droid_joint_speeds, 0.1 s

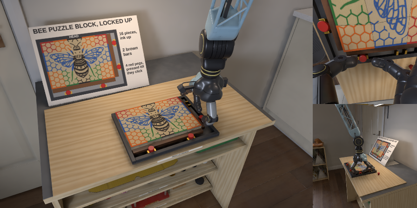R joints 7 43 -14 115 25 21 -12, 624 -188 37, 4 -2 -100, 88 -48 5, 30, tips 0 -28 158, 30 125 157, 0 25 160, -30 123 159. Torso joints 505. Camera 263 371 591, 58 -54 -62, -68 -74 1

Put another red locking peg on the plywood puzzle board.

[0.00, 0.00, 0.00, 0.00, 0.00, 0.00, 0.00, 0.81, 0.000, 0.019, 0.000, 0.000, 0.000, 0.000, 0.000, -0.028, 0.004, 0.000, 0.000, 0.000, 0.000]
